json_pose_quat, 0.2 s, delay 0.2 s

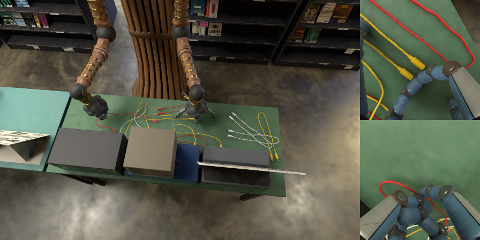R 567 -223 856, -5 13 -99, -38 91 14, 0, tips 0 17 152, 9 0 177, 0 -24 111, -10 0 176. L 507 349 810, 0 2 -100, -100 -10 0, 0, tips 0 6 162, 126 0 171, 0 -8 162, -114 1 178. Base. Camera 1104 346 2061, -41 -7 -91, -11 99 -3
{"right": {"position": [0.567, -0.223, 0.856], "rotation": [0.014, 0.195, -0.978, -0.069], "gripper": 0.000, "thumb": [0.000, 0.017, 0.152], "index": [0.009, 0.000, 0.177], "middle": [0.000, -0.024, 0.111], "ring": [-0.010, 0.000, 0.176]}, "left": {"position": [0.507, 0.349, 0.810], "rotation": [0.009, -0.740, 0.672, 0.008], "gripper": 0.000, "thumb": [0.000, 0.006, 0.162], "index": [0.126, 0.000, 0.171], "middle": [0.000, -0.008, 0.162], "ring": [-0.114, 0.001, 0.178]}, "base": [0.000, 0.000, 0.000]}

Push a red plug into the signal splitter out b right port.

{"right": {"position": [0.567, -0.222, 0.856], "rotation": [0.014, 0.195, -0.978, -0.068], "thumb": [0.000, 0.019, 0.151], "index": [-0.001, 0.000, 0.170], "middle": [0.000, -0.026, 0.113], "ring": [0.001, 0.000, 0.170]}, "left": {"position": [0.504, 0.370, 0.803], "rotation": [0.000, -0.741, 0.672, 0.001], "thumb": [0.000, -0.001, 0.157], "index": [0.119, 0.000, 0.175], "middle": [0.000, 0.004, 0.154], "ring": [-0.115, 0.000, 0.177]}}
